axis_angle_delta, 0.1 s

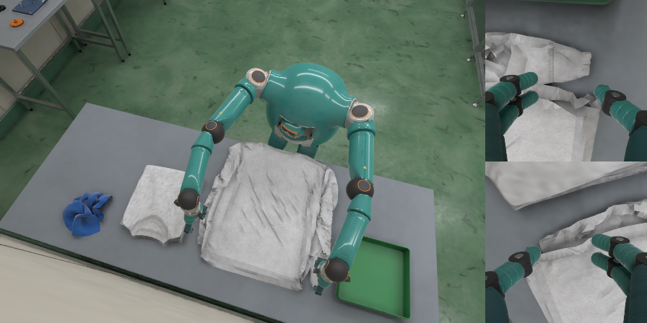R 705 -221 108, 5 0 -100, -100 5 -5, 55, tips 0 -37 145, 12 36 147, -12 36 147. L 692 307 68, -1 0 -100, 99 14 -1, 62, tips 0 40 146, 12 -38 147, -12 -39 147. Base. Camera 911 74 1218, -43 -19 -88, -41 91 1

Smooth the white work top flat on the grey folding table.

right position: 0.0 0.0 0.0; gripper: 5.6; thumb: 0.0 0.0 0.0; index: 0.0 0.1 0.0; middle: 0.0 0.0 0.0
left position: 0.0 1.0 -1.9; rotation: 0.09 -0.90 -0.43 0.1; gripper: 6.2; thumb: 0.0 0.0 0.0; index: 0.0 0.0 0.0
base: 0.0 0.0 0.0
